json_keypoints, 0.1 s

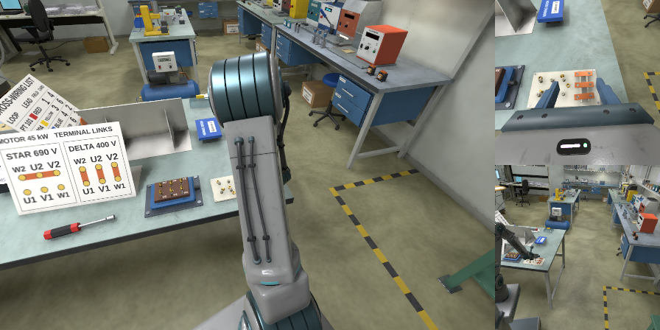R 510 -232 127, 76 -19 -62, -24 -97 0, 70. Base. Camera -5 108 722, 63 -38 -68, -51 -86 0
{"arm": {"points": [418.4, -209.3, 201.7, 520.4, -188.2, 126.9, 498.7, -275.6, 126.9]}, "base": [0.0, 0.0, 0.000]}

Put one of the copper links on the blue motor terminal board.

{"arm": {"points": [425.0, -223.2, 157.1, 527.4, -200.1, 83.6, 508.0, -288.0, 84.1]}, "base": [-0.1, 0.0, 0.000]}
